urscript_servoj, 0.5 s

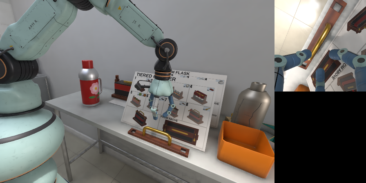R joints 77 40 87 6 53 -66, 128 -550 988, 0 2 -100, 97 -24 0, 38, tips 0 -27 147, 23 13 146, -23 13 146. Torso joints 315. Base. Camera -342 -585 1238, 91 25 -32, 27 -96 3
servoj([1.3375, 0.6953, 1.5142, 0.1033, 0.9310, -1.1540])
rq_move(188)
set_thumb([0.000, -0.027, 0.147])
set_index([0.023, 0.013, 0.146])
set_middle([-0.023, 0.013, 0.146])
set_torso([0.315])
set_base([0.000, 0.000, 0.0000])

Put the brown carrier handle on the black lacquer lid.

servoj([1.3353, 0.7314, 1.5138, 0.1016, 0.8867, -1.1537])
rq_move(187)
set_index([0.024, 0.014, 0.146])
set_middle([-0.024, 0.014, 0.146])
